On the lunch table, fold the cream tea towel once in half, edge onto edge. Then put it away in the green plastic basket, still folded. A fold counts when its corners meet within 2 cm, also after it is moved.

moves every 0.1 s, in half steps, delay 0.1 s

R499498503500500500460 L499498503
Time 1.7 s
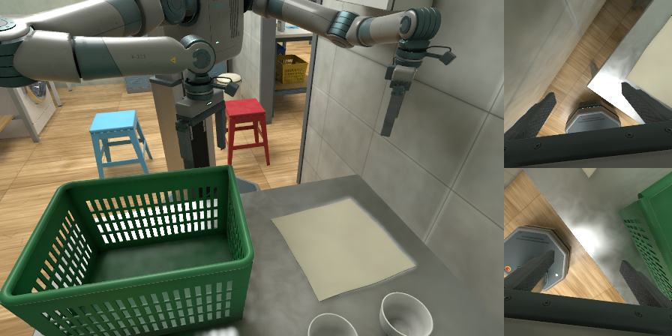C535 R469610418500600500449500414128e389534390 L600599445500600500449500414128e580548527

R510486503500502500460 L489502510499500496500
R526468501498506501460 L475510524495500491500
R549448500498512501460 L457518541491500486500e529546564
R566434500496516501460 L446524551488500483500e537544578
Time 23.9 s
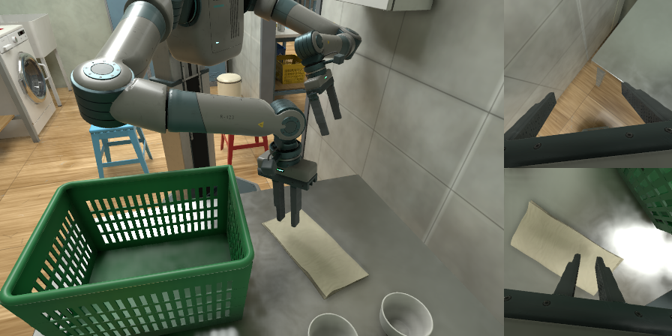C535 R520635386508599492428511568030e432551382 L567614474536591479449500414128e590566557

R466510565503556501500e497510503
R475506549503542501500
R485502529501524502500
hold
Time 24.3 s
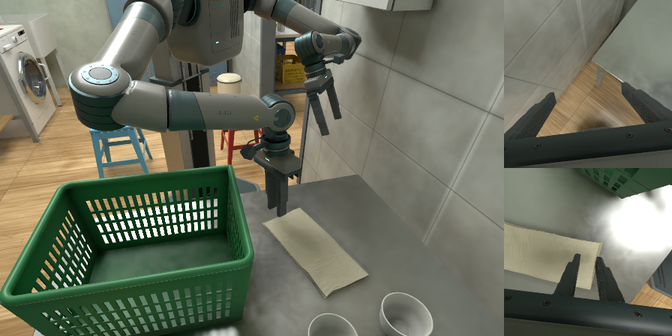C535 R515636395505599491449510586030e431552383 L567614474536591479449500414128e590566557

hold
hold
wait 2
R508514499500500500532
R515532495
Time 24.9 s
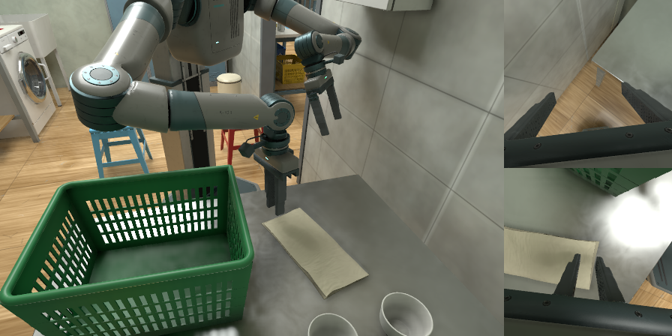C535 R515636396505600492450510586034e431553383 L567614474536591479449500414128e590566557

R519552493
R519560493
R514552497
R508540499
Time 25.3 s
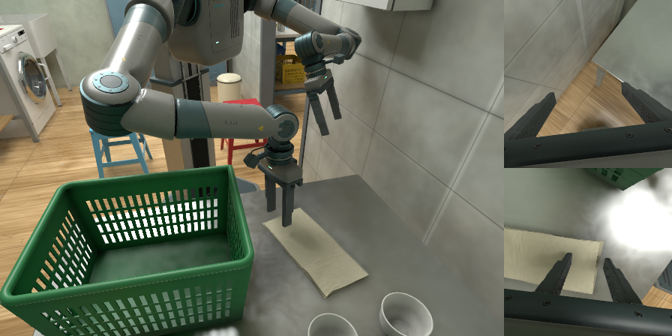C535 R519645394504600492450509586062e435558384 L568614474536591479449500414128e590566557

hold
R499508503
hold
hold
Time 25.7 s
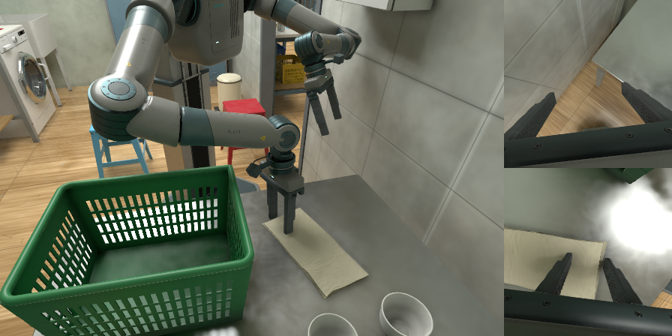C535 R519649394505600491450510586062e435559384 L567614474536591479449500414128e590566557

hold
R502504495500500500492
R505506490
R508506487
R508504487
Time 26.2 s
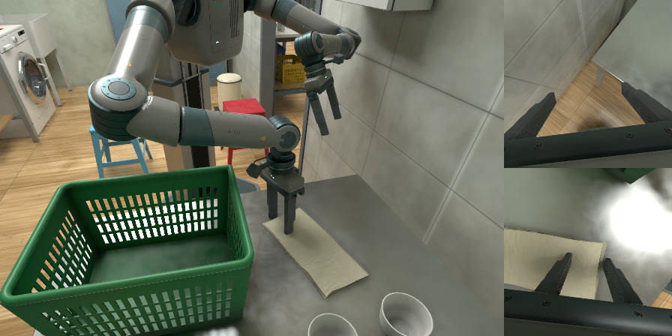C535 R519649394504600492450509586063e436559385 L567614474536591479449500414128e590566557

R508504487
R504504492500500500492
R506504492
R502504495500500500492
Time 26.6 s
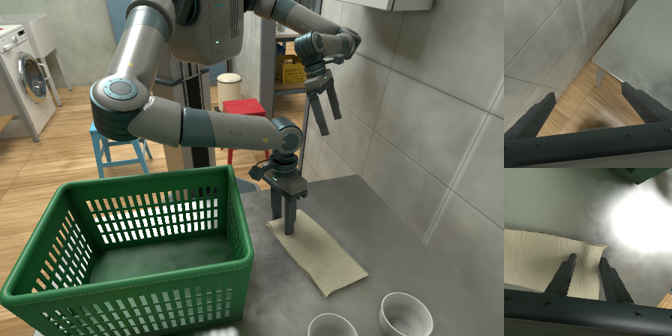C535 R521649391505600492450510586045e436559384 L567614474536591479449500414128e590566557

R504504492
R502504495501500502492
R504504492
R502506495501500502492
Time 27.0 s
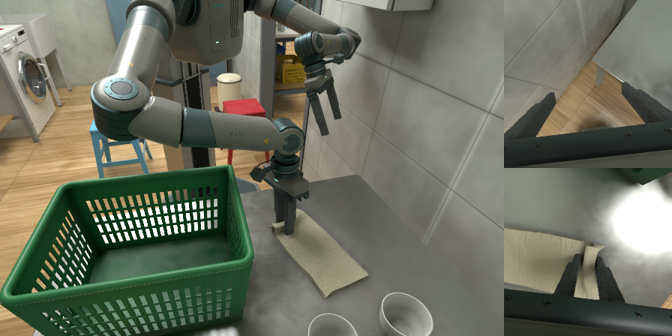C535 R522649390505599491450510586029e437559384 L567614474536591479449500414128e590566557

R502506495
R499506498500500500492
R499506498
R498506501502500499492
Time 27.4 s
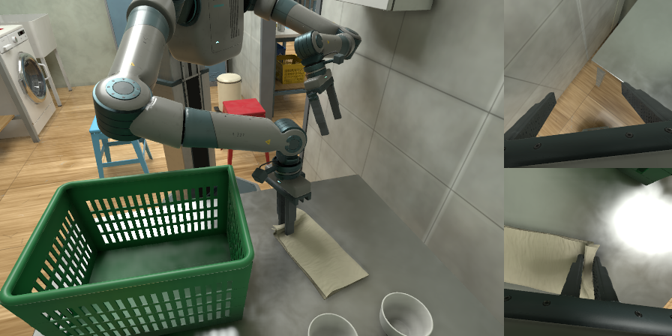C535 R523648389505599491450510586018e438559384 L567614474536591479449500414128e590566557

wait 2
R496506501501500502500
R496506501501500502493
hold
R498502501
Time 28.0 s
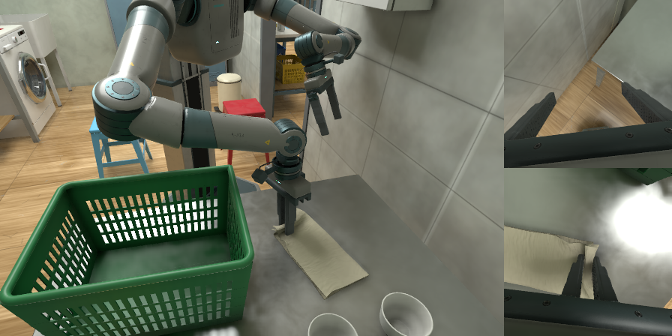C535 R523648389505599492450510586016e437559384 L567614474536591479449500414128e590566557

R502486493503498503500
R507464485508496506500e517480494
R516436473513494508500e531468491
R520414467517492511500
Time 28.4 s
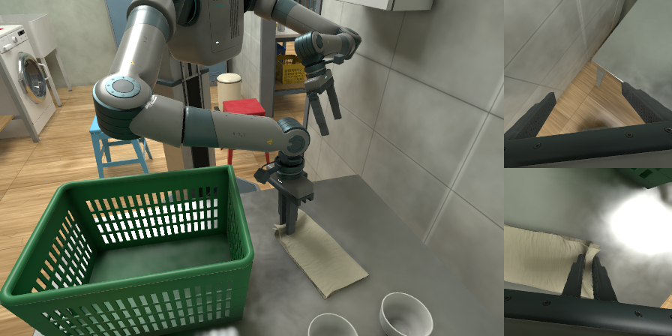C535 R524644386503600496448505586016e439556384 L567614474536591479449500414128e590566557

R521402465517490511500
R521398465517490511500
R519396465517488511500
R516394469517486513500
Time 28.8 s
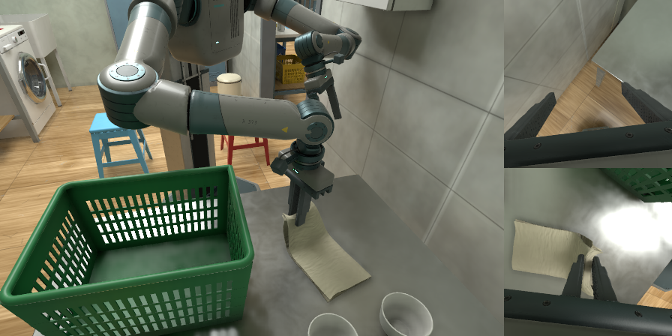C535 R528627380496600506443493582016e445550382 L567614474536591479449500414128e590566557

R513392472515484512500
R511392477513482512500
R506388481512480510500e555452499
R503384484511478513500e558448502
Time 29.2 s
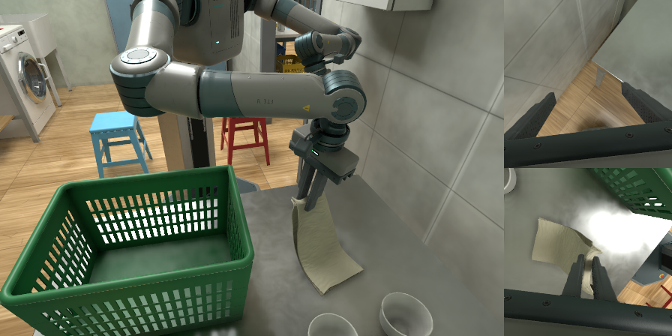C535 R530609375488598514436482575016e454543382 L567614474536591479449500414128e590566557

R500380487511476513500e552432503
R497376491510472511500e554414502
R494372494508470512500e544400503
R490366495508468512500e544388510
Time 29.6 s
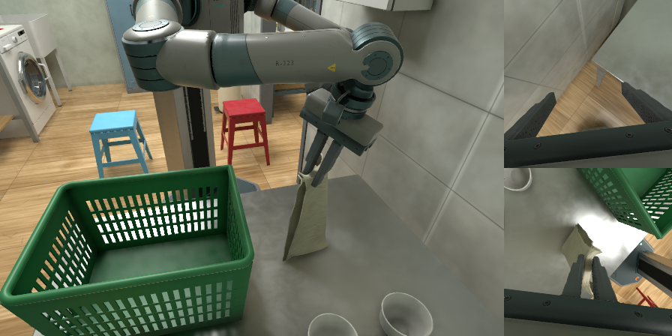C535 R530589372479596518427472562016e461529382 L568614474536591479449500414128e590566557

R487364498508466512500e541386515
R485362499507464513500e542382521
R482364498507464513500e535384528
R475366494505462513500e534374535
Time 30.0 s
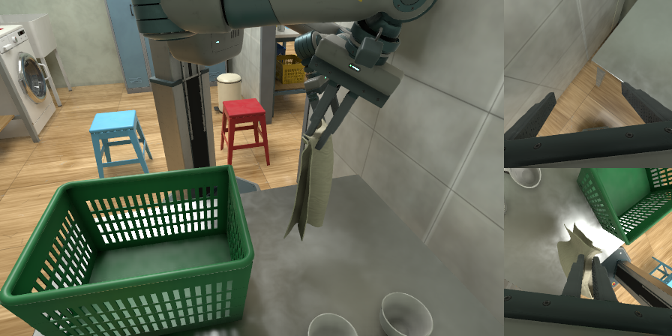C535 R527566372469594517418465544016e466509385 L567614474536591479449500414128e590566557

R457372488504462511500e513370536
R438380482504460511500e492374537
R417398475501460510500e465394527
R400420470501462508492e442422515
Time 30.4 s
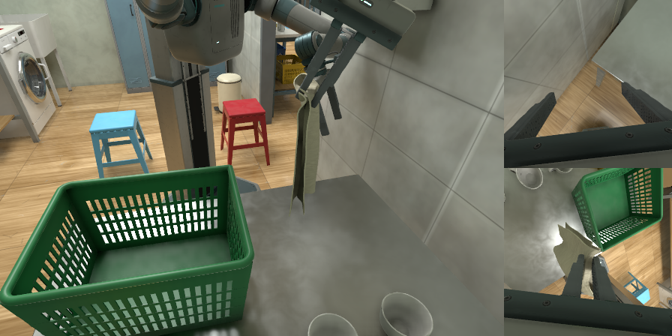C535 R518545368460591511412459523016e465487390 L568614474536591479449500414128e590566557

R389448468499464504500e417452500
R383470465501468502500e406474491
R382486466501472502500e398494488
R383494465501476502500e397508486
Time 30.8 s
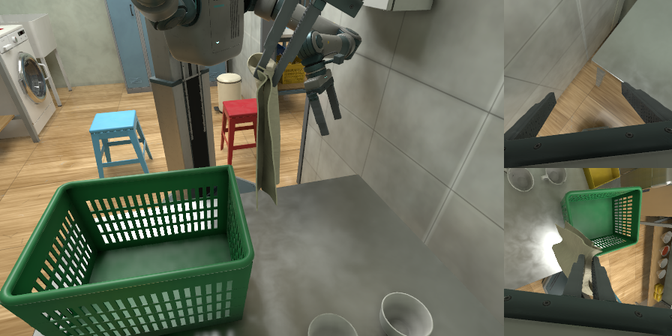C535 R499538362457590502410457505014e447480389 L567614474536591479449500414128e590566557

R383498465500476500500e396514488
R383498465500476500500e395514493
R386500467500476500500e397516499
R391500469500478500500e405516502
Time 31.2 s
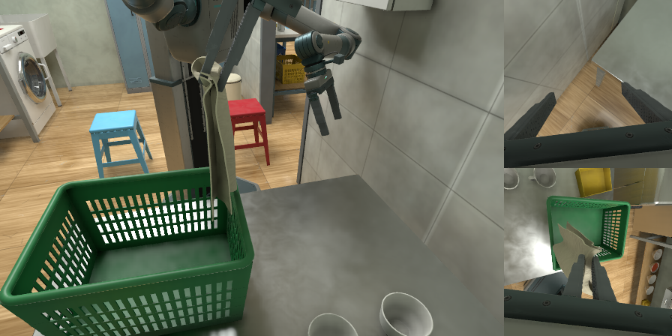C535 R479539355458591496410458492014e427483388 L567614474536591479449500414128e590566557

R411500477500482500500e423516504
R434498483500486500500e446512504
R463498492e474506503
hold
